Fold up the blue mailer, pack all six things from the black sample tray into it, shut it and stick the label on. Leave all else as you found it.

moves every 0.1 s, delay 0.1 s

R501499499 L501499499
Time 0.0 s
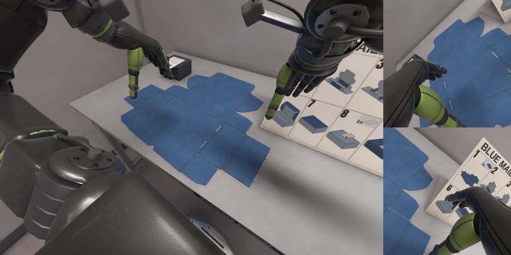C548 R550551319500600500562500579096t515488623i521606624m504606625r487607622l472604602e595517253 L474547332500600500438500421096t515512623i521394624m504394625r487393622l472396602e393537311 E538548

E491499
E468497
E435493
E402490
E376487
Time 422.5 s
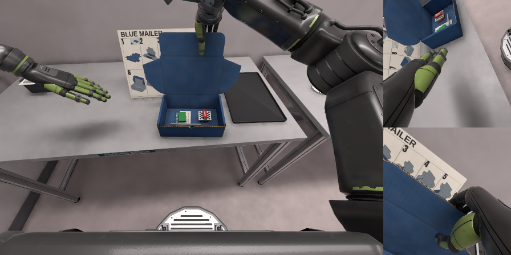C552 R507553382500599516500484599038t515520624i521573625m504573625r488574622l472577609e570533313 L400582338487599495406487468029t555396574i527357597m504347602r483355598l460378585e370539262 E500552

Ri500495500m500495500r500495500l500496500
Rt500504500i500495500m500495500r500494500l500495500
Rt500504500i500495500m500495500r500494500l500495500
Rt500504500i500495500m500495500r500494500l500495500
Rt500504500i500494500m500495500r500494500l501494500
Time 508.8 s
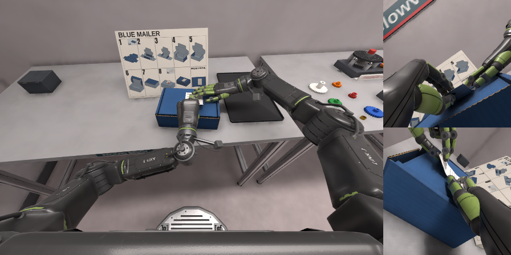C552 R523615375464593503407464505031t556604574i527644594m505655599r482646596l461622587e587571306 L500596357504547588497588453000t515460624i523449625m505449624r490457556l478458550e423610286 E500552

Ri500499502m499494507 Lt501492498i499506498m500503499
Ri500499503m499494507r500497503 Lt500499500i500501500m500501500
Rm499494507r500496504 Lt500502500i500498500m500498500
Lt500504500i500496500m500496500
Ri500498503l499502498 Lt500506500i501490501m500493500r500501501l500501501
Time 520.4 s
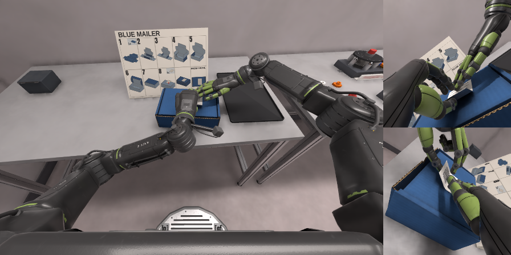C552 R525607369480598496402481506029t556604574i527642599m504653602r482645597l460622585e591562306 L500595358506570572494572431013t515468624i524440625m506440625r490460566l479461559e424605291 E500552

hold
hold
R499501499 Lt499501500
R499503499 Lt499501500
R499503499 Lt499501500
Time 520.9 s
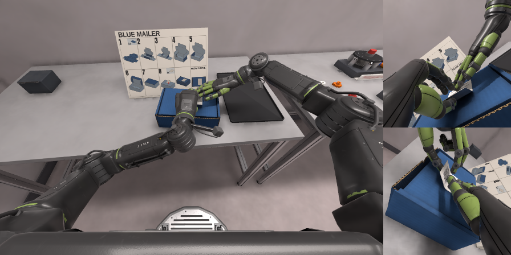C552 R525608369480598496402481506029t556604574i527642599m504653602r482645597l460622585e591562306 L500595358506570572494572431013t515467624i524440625m506440625r490460566l479461559e424605291 E500552

R500503499 Lt499501501
R500503498
R499503498
R499503499
R499503499
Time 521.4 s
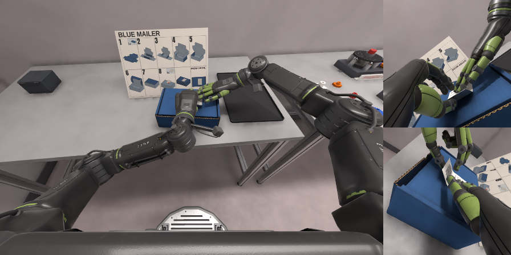C552 R525610369480598496402481506029t556604574i527642599m504654601r482645597l460622585e591564306 L500595358506570572494572431014t514469625i524440625m506440625r490460566l479461559e424605291 E500552

R499504499i500502498
R499506499
R499506499i500502498
R500507499i499501498 Lt500500499
R499508499i499501497m499497504r500498502 L499498499t501500499
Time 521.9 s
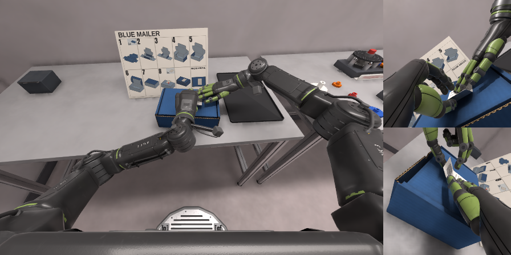C552 R524611369478598497403479506031t556604574i527644596m505656599r483647596l460622585e590565306 L499595358506570572494572431014t514469625i524440625m506440625r490460566l479461559e424605292 E500552

R499508499m499496505r500497503
R499509499i499500499m499495506r499496504
R499509499i499500498
R499499499500500500500i499500499m499494507r499497504 L499499499
Ri499500498m499493508
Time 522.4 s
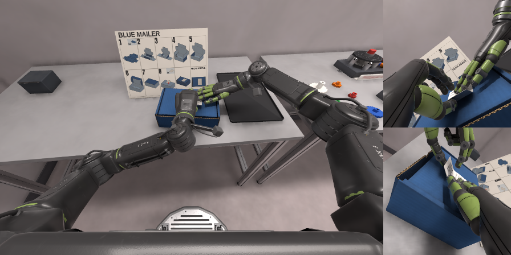C552 R524612370476597497403476506031t556604574i527644596m505656599r483647595l460622585e590566306 L499595358506569572494572431015t514470625i524440625m506440625r490460566l479461559e424605292 E500552

Ri500502496r500496504 Lt501499500
Ri501501498r500498502 Lt501499500
Ri501502498m499495505
Rr500499502
Rr500498503
